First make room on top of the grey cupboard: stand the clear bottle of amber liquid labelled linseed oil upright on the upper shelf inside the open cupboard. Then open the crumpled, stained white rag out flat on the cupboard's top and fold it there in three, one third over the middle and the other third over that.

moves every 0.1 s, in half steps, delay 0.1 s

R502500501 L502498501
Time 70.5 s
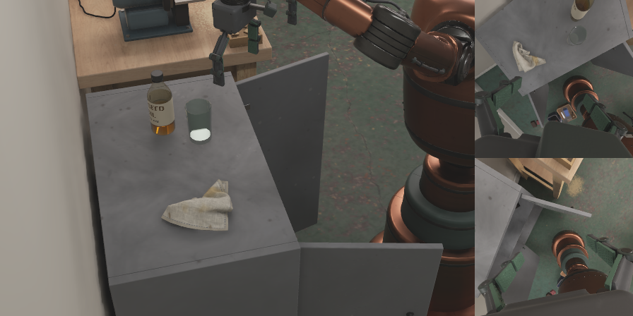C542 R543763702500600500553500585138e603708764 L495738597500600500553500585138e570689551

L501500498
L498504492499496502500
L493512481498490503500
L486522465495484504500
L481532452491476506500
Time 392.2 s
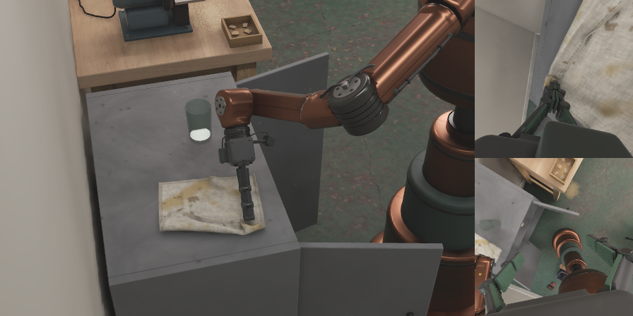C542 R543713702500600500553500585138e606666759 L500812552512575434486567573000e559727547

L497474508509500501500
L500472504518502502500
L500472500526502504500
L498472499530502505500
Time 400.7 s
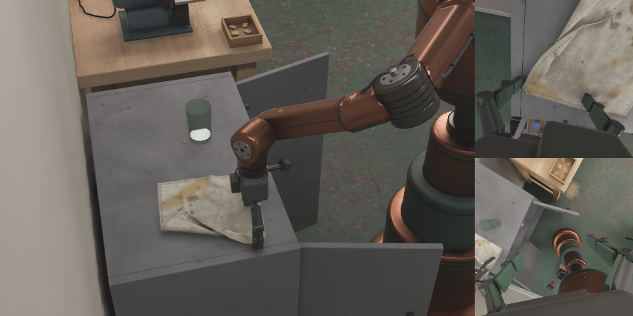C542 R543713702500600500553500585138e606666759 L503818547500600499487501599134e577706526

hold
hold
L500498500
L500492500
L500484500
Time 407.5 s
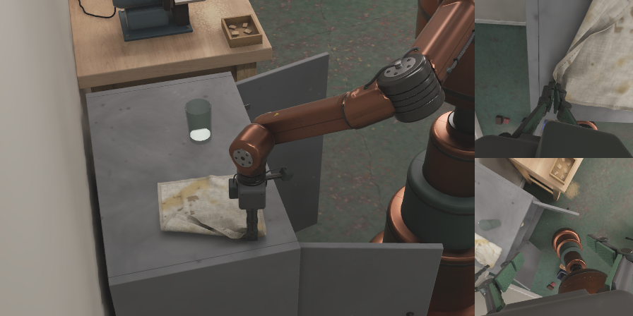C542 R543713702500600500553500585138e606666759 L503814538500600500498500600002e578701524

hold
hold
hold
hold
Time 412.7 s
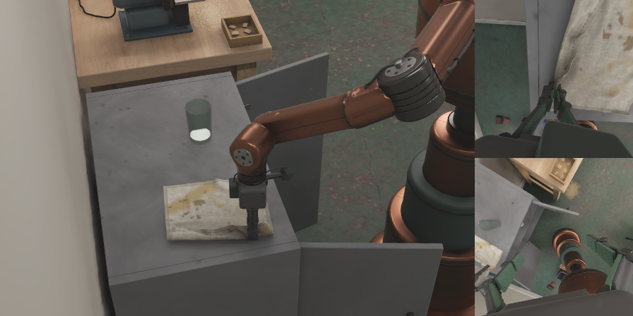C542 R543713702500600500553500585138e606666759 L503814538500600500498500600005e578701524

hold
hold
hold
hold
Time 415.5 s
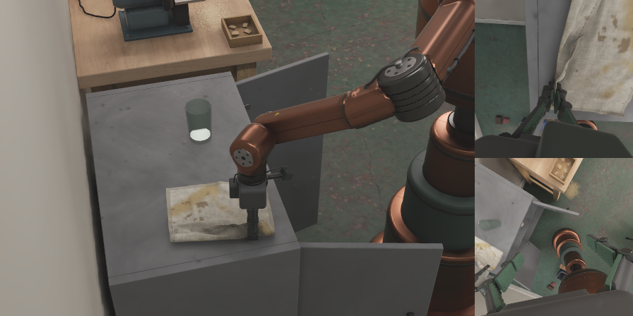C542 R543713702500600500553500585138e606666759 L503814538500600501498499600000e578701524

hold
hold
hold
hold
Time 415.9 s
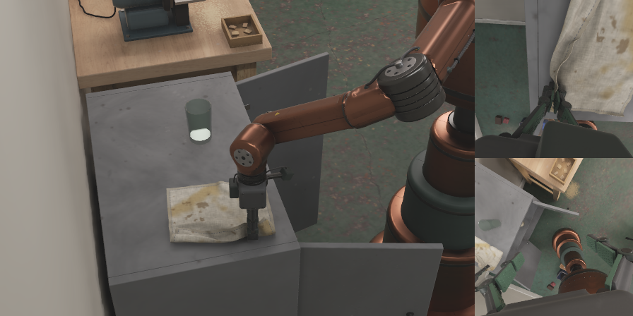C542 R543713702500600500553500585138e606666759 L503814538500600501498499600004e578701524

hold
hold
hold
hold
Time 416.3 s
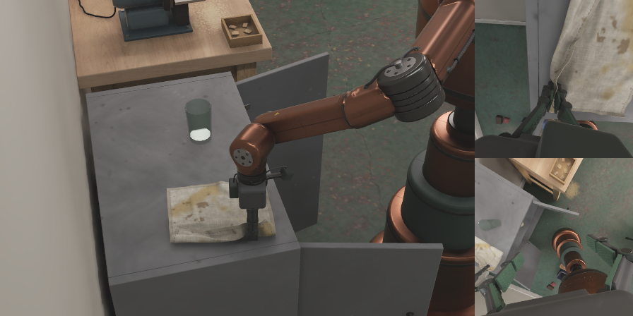C542 R543713702500600500553500585138e606666759 L503814538500600500498500600008e578701524

hold
hold
hold
hold
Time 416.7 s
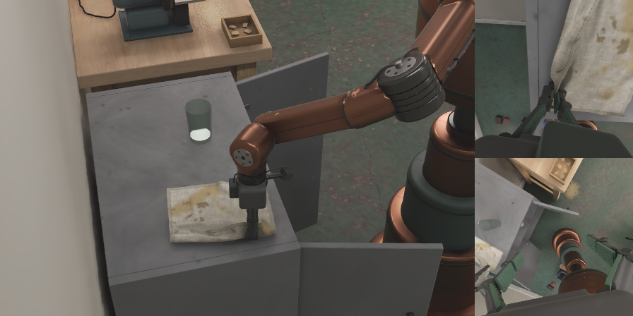C542 R543713702500600500553500585138e606666759 L503814538500600500498500600003e578701524

L502500501
L502492501
L502480504500498500500
L504470509500496500500
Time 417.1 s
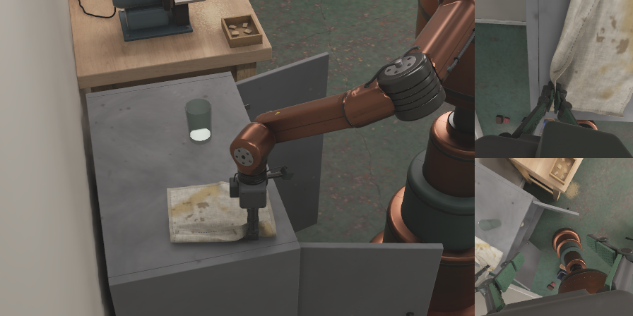C542 R543713702500600500553500585138e606666759 L503814538500600500498500600002e579699524

L505456515498494499500
L509454520500492500500
L509456523503492499500
L513466527506490499500
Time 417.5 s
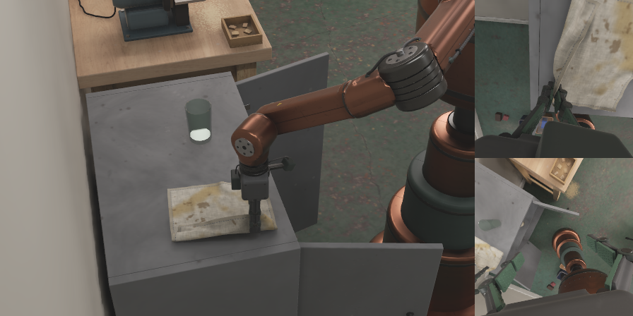C542 R543713702500600500553500585138e606666759 L505806541500600500494500600001e578690524

L509474527510492499500
L508480524513492501500
L505486518515494502500
L506492516516494501500
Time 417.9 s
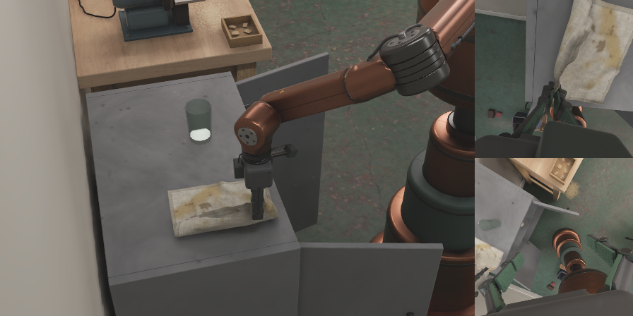C542 R543713702500600500553500585138e606666759 L506802545499600505489494599003e579684525

L502494511513496501500
L499496509509496501500
L501498506504498500500
hold
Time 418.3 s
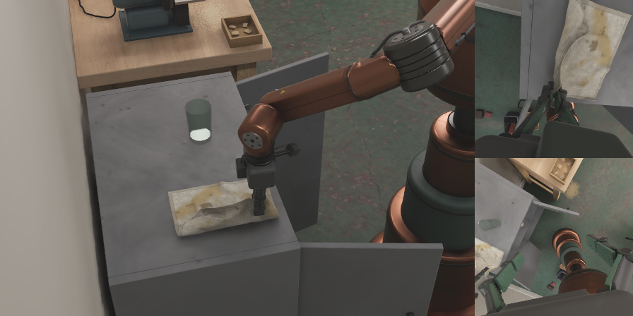C542 R543713702500600500553500585138e606666759 L507802546498599513486487598002e580684524

hold
hold
hold
hold
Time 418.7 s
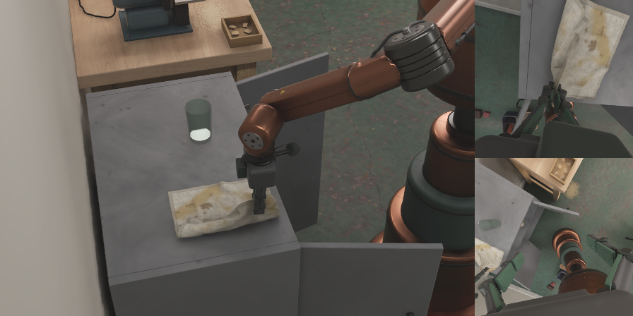C542 R543713702500600500553500585138e606666759 L507802547498599513486487598003e580684524

hold
hold
hold
hold
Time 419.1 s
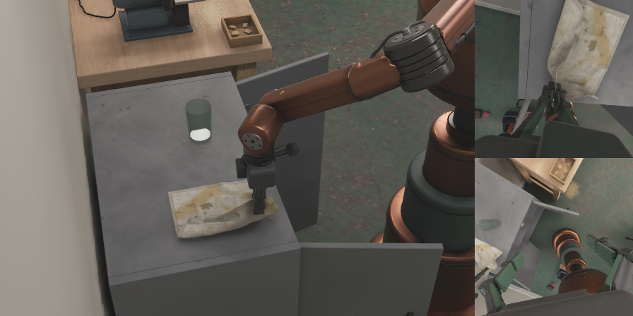C542 R543713702500600500553500585138e606666759 L506801547498599513486487598004e580684524

hold
hold
hold
hold
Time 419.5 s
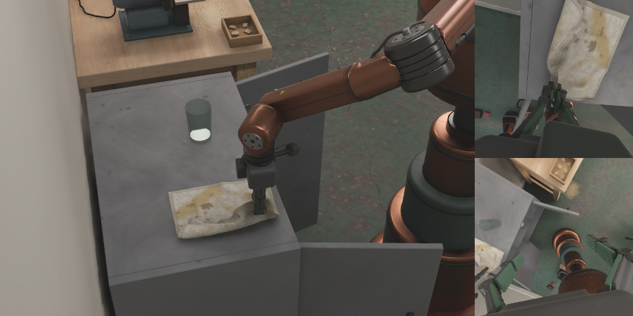C542 R543713702500600500553500585138e606666759 L506801547498599513486487598003e580684524

hold
hold
hold
hold
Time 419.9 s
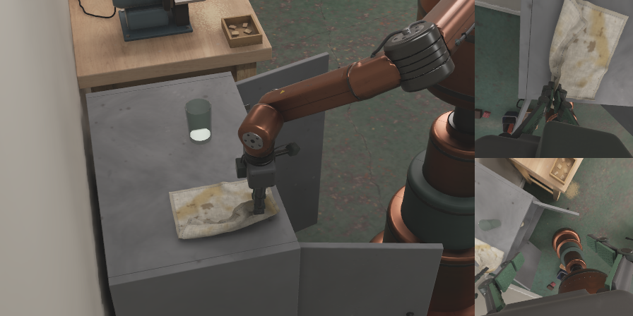C542 R543713702500600500553500585138e606666759 L507802547498599513486487598005e580684524

hold
hold
L503502499500500500500
hold
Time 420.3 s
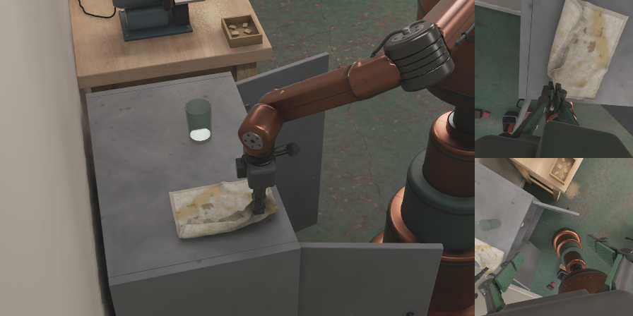C542 R543713702500600500553500585138e606666759 L506802547498599513486487598002e580684524

hold
hold
hold
hold
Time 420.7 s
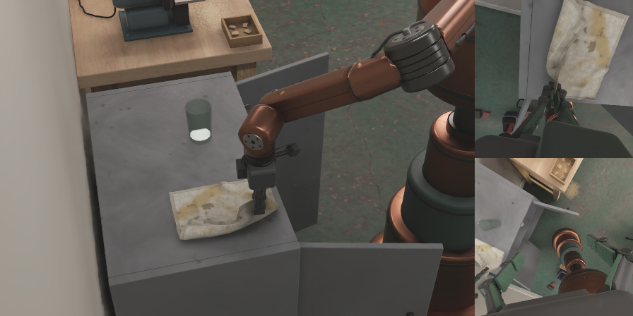C542 R543713702500600500553500585138e606666759 L506801547498599513487486598004e580684524

hold
hold
hold
hold
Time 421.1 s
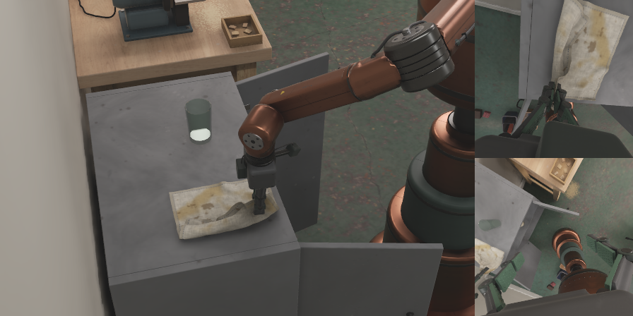C542 R543713702500600500553500585138e606666759 L507802547498599513486487598004e580684524

L500498500
hold
hold
hold
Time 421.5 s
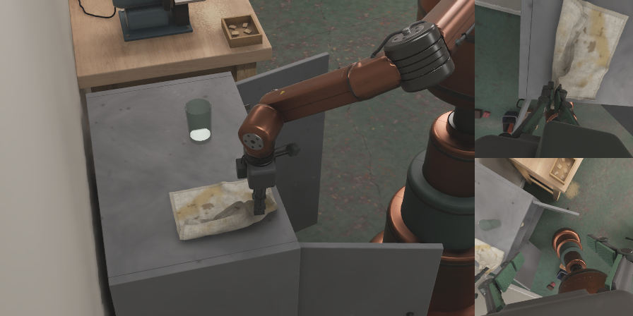C542 R543713702500600500553500585138e606666759 L507802547498599514487486598003e580684524

hold
hold
hold
hold
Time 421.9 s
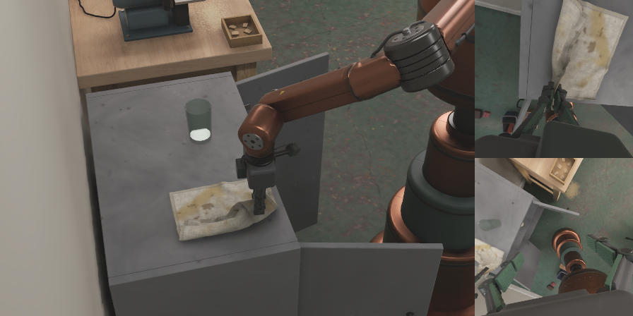C542 R543713702500600500553500585138e606666759 L506802546498599513487486598004e580684524

hold
hold
hold
hold
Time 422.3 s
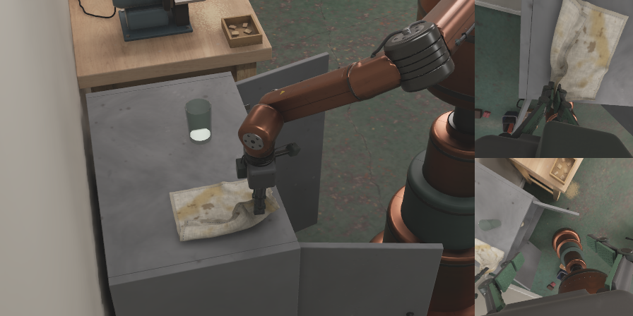C542 R543713702500600500553500585138e606666759 L506801547498599513487486598004e580684524

hold
hold
hold
hold
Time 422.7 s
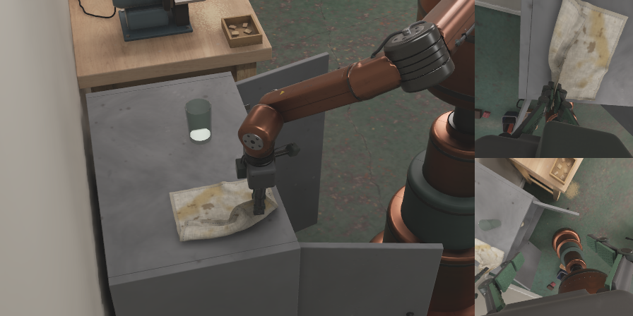C542 R543713702500600500553500585138e606666759 L506802546498599513486486598003e580684524

hold
hold
hold
hold
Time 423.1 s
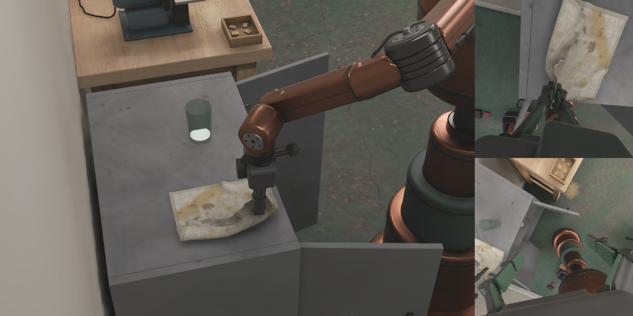C542 R543713702500600500553500585138e606666759 L507802546498599513487486598002e580684524

hold
hold
hold
hold
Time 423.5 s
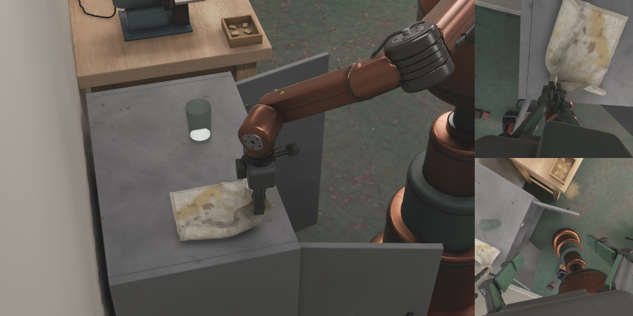C542 R543713702500600500553500585138e606666759 L506801547498599514487486598003e580684524

hold
hold
hold
hold
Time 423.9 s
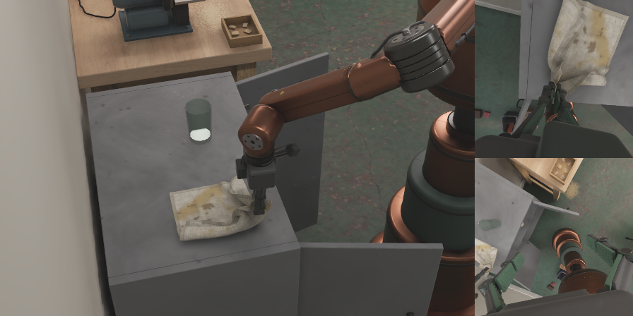C542 R543713702500600500553500585138e606666759 L506802547498599513486486598004e580684524

hold
hold
hold
hold
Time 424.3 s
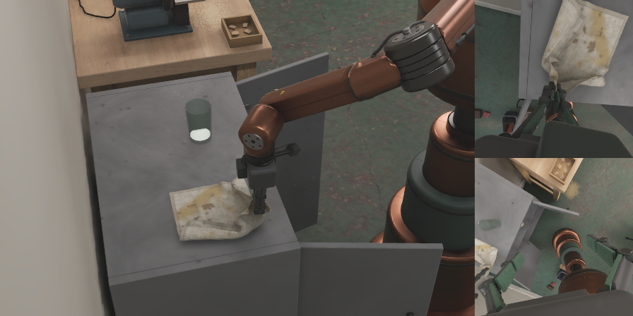C542 R543713702500600500553500585138e606666759 L507802547498599513487487598003e580684524

hold
hold
hold
hold
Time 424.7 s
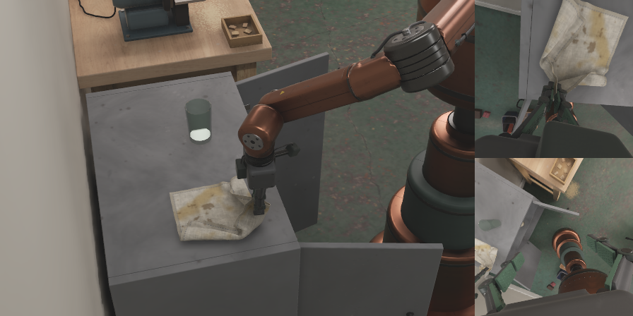C542 R543713702500600500553500585138e606666759 L507802546498599513486487598002e580684524

hold
hold
hold
hold
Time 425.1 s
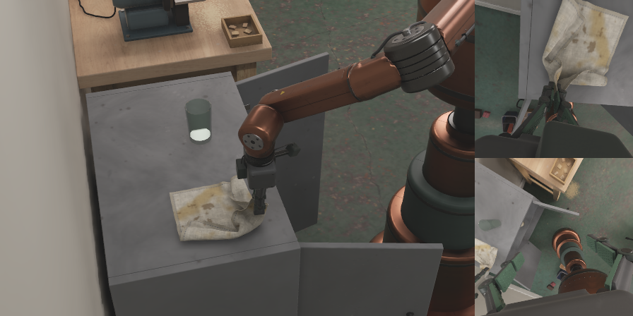C542 R543713702500600500553500585138e606666759 L506802547498599514486486598004e580684524

hold
hold
hold
hold
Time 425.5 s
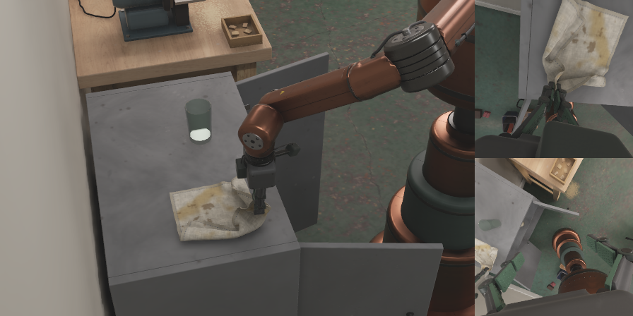C542 R543713702500600500553500585138e606666759 L506801547498599513487486598008e580684524

hold
hold
hold
hold
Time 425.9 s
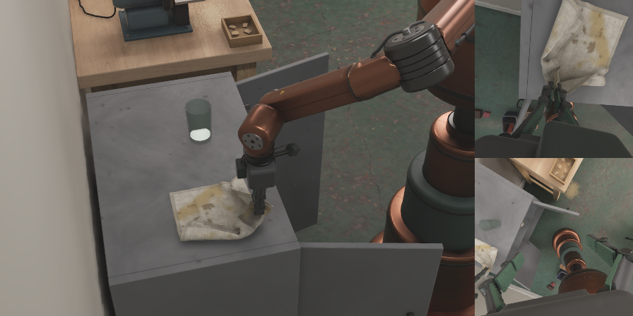C542 R543713702500600500553500585138e606666759 L506801547498599513487487598003e580684524

hold
hold
hold
hold
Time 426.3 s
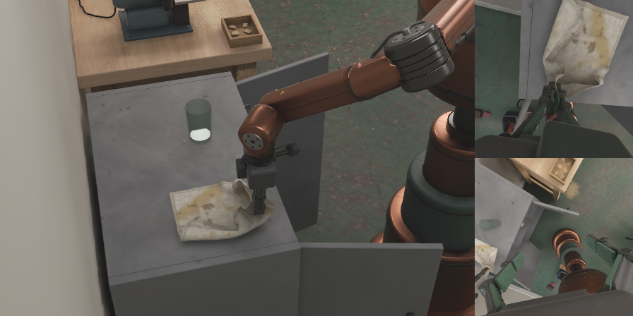C542 R543713702500600500553500585138e606666759 L507802546498599513487487598004e580684524

hold
hold
hold
hold
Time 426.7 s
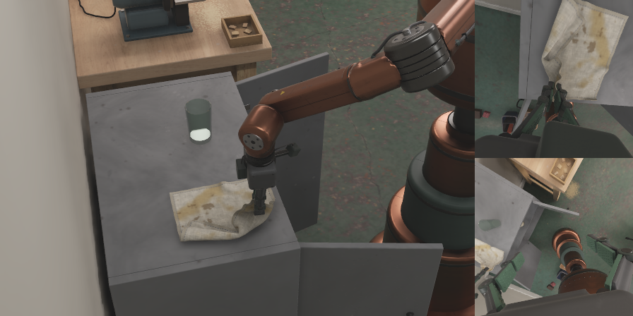C542 R543713702500600500553500585138e606666759 L507802546498599513486486598002e580684524

hold
hold
hold
hold
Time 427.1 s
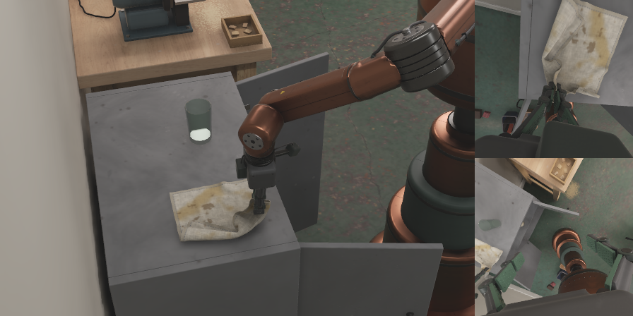C542 R543713702500600500553500585138e606666759 L506801547498599514487486598003e580684524

hold
hold
hold
hold
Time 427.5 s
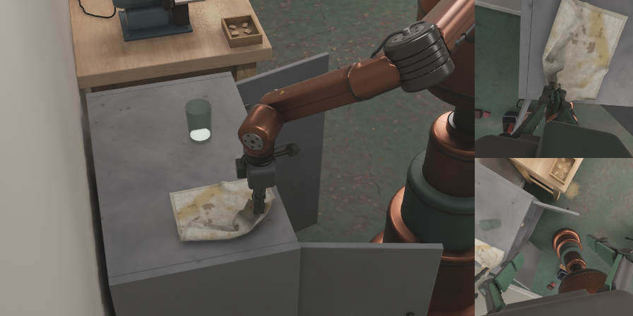C542 R543713702500600500553500585138e606666759 L506801547498599514487486598004e580684524

hold
L502500504496500500500
L507500504491500499500
L511500509485500498500
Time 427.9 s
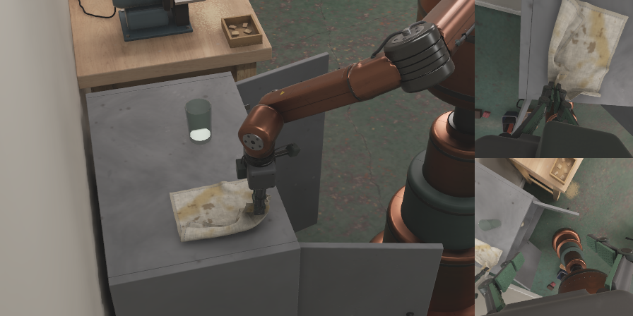C542 R543713702500600500553500585138e606666759 L507802547499599511487488598008e579683525

L513504513481498497500
L514506519476498497500
L514508519472498496500
L512508522472498496500
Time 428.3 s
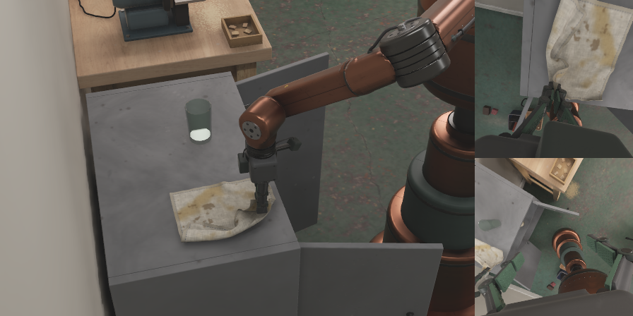C542 R543713702500600500553500585138e606666759 L509803549501600498486502599000e577683526

L509508523469496497500
L504512524469496497500
L500514526469496497500
L500518526468496494500
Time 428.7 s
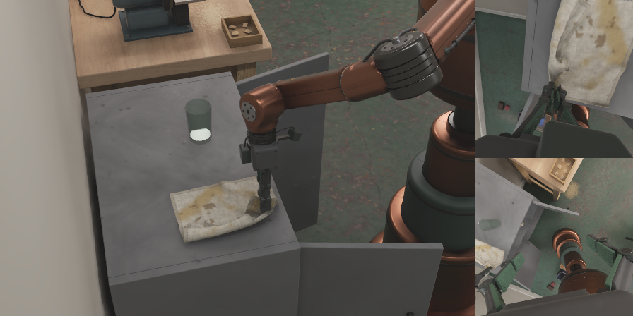C542 R543713702500600500553500585138e606666759 L510805553504598479484521596001e574695527

L500518526470496495500
L501520524468496494500
L499520523468498494500
L501520522470498495500
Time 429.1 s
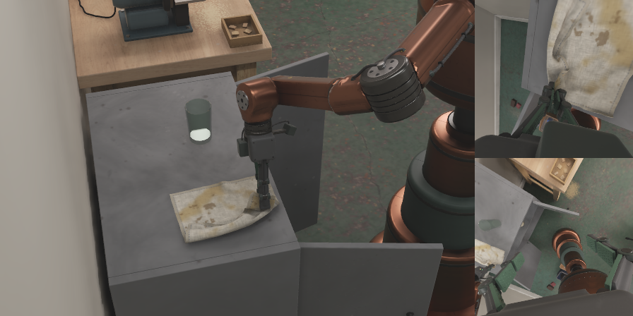C542 R543713702500600500553500585138e606666759 L510808557507593464482537591003e569711532

L499518521474498496500
L501518513479498496500
L501514510485500498500
hold
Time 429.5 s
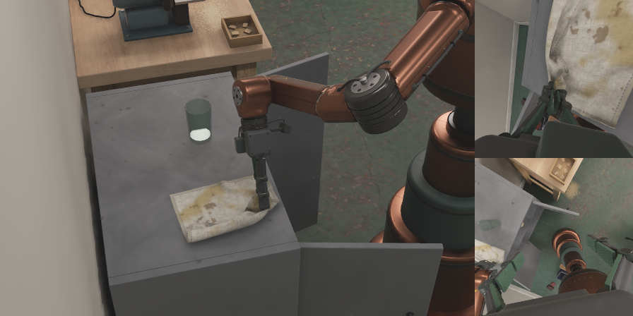C542 R543713702500600500553500585138e606666759 L509811560510586450483551584007e564720538

hold
L502500501
hold
L503502499
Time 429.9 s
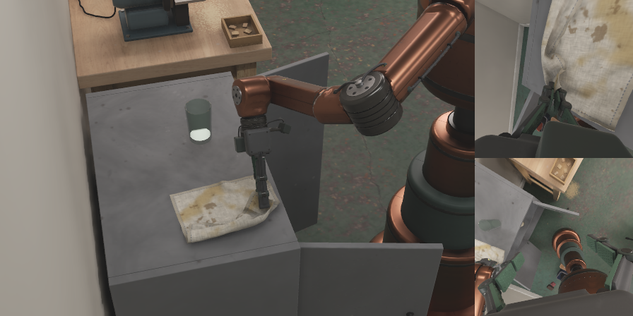C542 R543713702500600500553500585138e606666759 L509811561510585448483553583004e564721539

hold
hold
hold
L502498501
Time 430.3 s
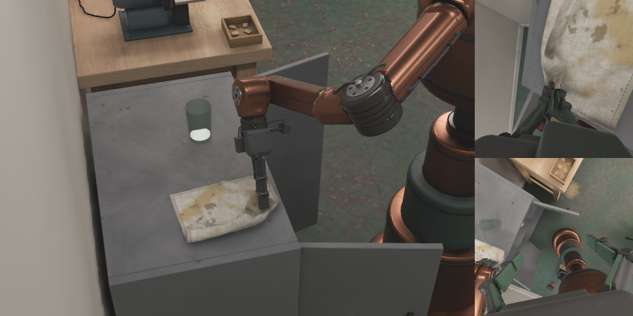C542 R543713702500600500553500585138e606666759 L510811561510585448483553583003e564721539

hold
L500498500
hold
hold
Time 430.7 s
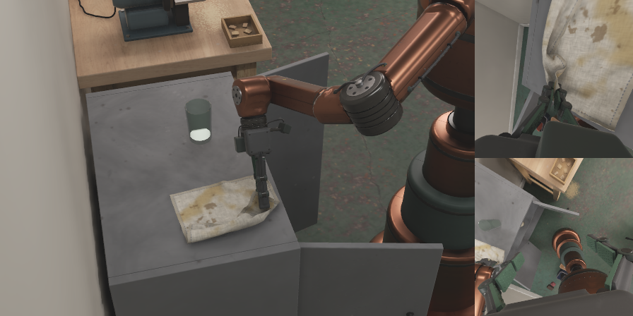C542 R543713702500600500553500585138e606666759 L510811561510585448483553583002e564721539

hold
hold
hold
L500498500500500500514
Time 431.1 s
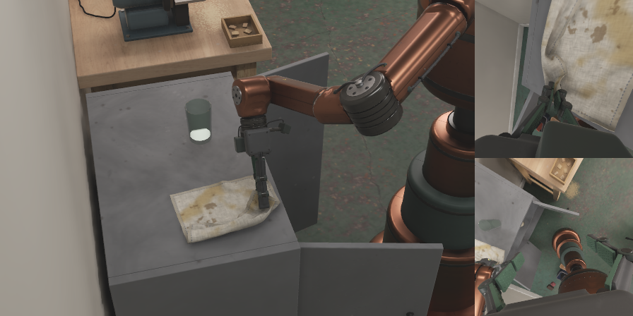C542 R543713702500600500553500585138e606666759 L510811561510585448483553583004e564721539

L500500500
hold
hold
hold
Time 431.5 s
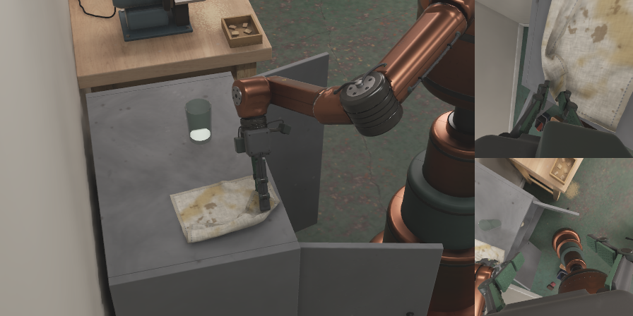C542 R543713702500600500553500585138e606666759 L510811560510585448483553583022e564721539

L502496501
L502492501
L501488506
L499484509
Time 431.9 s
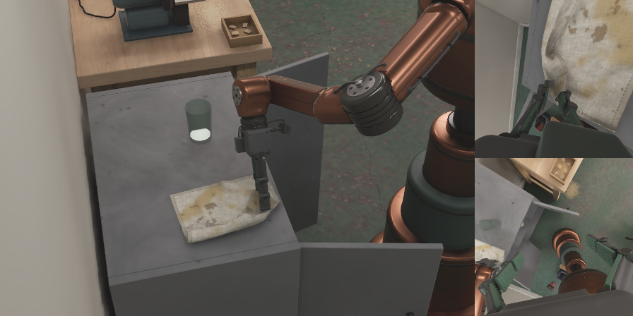C542 R543713702500600500553500585138e606666759 L510810561510585448483553583021e564720539

L499476513
L497468517
L495460523
L493452526
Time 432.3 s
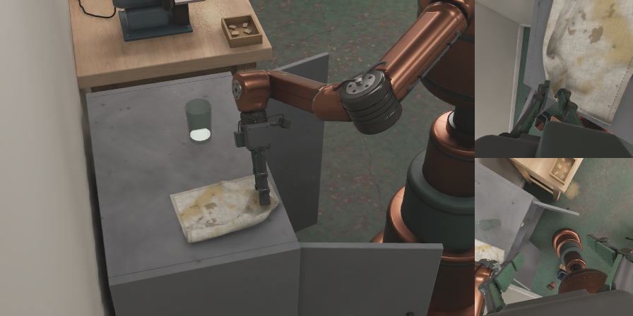C542 R543713702500600500553500585138e606666759 L509806563510585448483553583021e563719539

L495446530
L495440530e477466509
L496436533e474454512
L495434530e472444511
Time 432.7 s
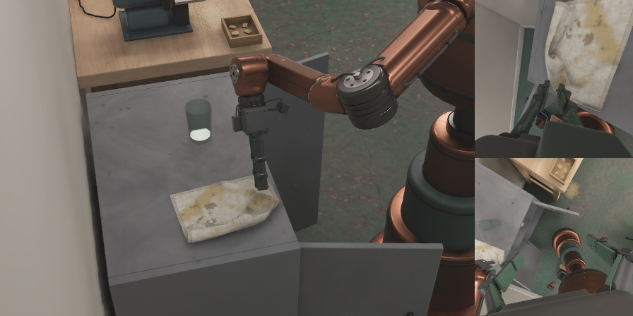C542 R543713702500600500553500585138e606666759 L508797568510585448483553583021e560714540

L496440526e476450511
L498454518
L498472511
hold
